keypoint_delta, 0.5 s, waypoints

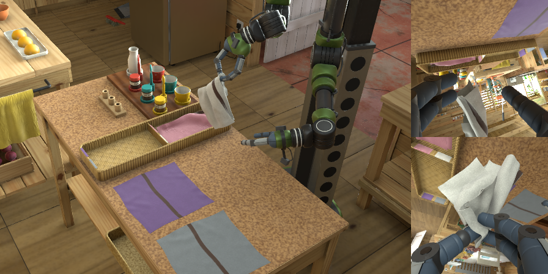R 85 840 1411, -42 81 -40, 85 19 -50, 0, tips 0 -4 142, 12 7 145, -12 7 145. L 189 991 1259, -73 47 50, -66 -31 -68, 54, tips 0 36 146, 12 -35 147, -12 -35 147. Base. Camera 1183, 2 61 79, 100 -3 0

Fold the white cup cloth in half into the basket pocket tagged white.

R500500501t500513494i500489494m500487494 L500500501497498496503501503t500500500i500500500m500500500 B500500500
